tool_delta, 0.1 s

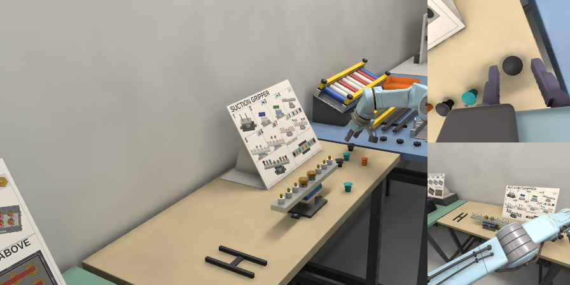R 477 658 1797, -32 87 39, 77 0 63, 43. Base. Camera 715, -2 34 94, 100 5 0

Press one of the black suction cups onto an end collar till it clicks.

R498501505 B500500500
